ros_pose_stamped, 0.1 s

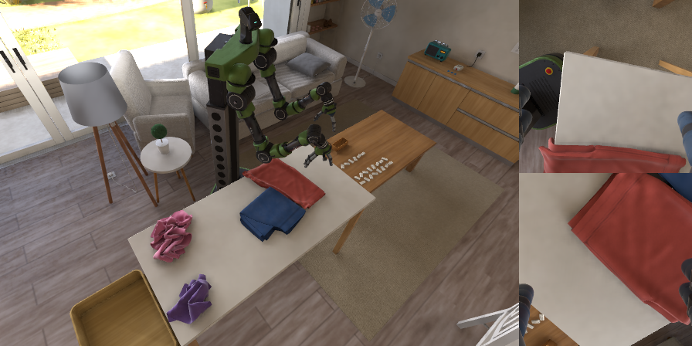R 550 -258 1018, 0 0 -100, -94 -35 0, 126, tips 0 -75 146, 12 74 147, -12 74 147. L 534 105 1030, 0 0 -100, 87 -49 0, 126, tips 0 75 145, 12 -74 147, -12 -74 146. Base. Camera 484 -1410 2140, -16 65 -75, 96 29 5
right_pose: {position: {x: 0.5501, y: -0.2578, z: 1.0185}, orientation: {x: -0.822, y: 0.570, z: 0.000, w: 0.002}}
right_gripper: {position: 0.1261}
right_thumb: {thumb_x: 0.0000, thumb_y: -0.0749, thumb_z: 0.1460}
right_index: {index_x: 0.0115, index_y: 0.0742, index_z: 0.1467}
right_middle: {middle_x: -0.0115, middle_y: 0.0741, middle_z: 0.1465}
left_pose: {position: {x: 0.5338, y: 0.1053, z: 1.0302}, orientation: {x: 0.863, y: 0.505, z: 0.001, w: 0.000}}
left_gripper: {position: 0.1261}
left_thumb: {thumb_x: 0.0000, thumb_y: 0.0749, thumb_z: 0.1455}
left_index: {index_x: 0.0115, index_y: -0.0740, index_z: 0.1468}
left_middle: {middle_x: -0.0115, middle_y: -0.0740, middle_z: 0.1465}
base: {forward: 0.0000, left: 0.0000, turn_left: 0.000}

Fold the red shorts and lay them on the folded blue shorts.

right_pose: {position: {x: 0.5504, y: -0.2579, z: 1.0184}, orientation: {x: -0.822, y: 0.570, z: 0.000, w: 0.002}}
right_index: {index_x: 0.0115, index_y: 0.0741, index_z: 0.1467}
right_middle: {middle_x: -0.0115, middle_y: 0.0740, middle_z: 0.1466}
left_pose: {position: {x: 0.5339, y: 0.1054, z: 1.0301}, orientation: {x: 0.863, y: 0.505, z: 0.001, w: 0.001}}
left_thumb: {thumb_x: 0.0000, thumb_y: 0.0751, thumb_z: 0.1454}
left_index: {index_x: 0.0115, index_y: -0.0744, index_z: 0.1464}
left_middle: {middle_x: -0.0115, middle_y: -0.0742, middle_z: 0.1464}
base: {forward: -0.0001, left: -0.0001, turn_left: -0.003}
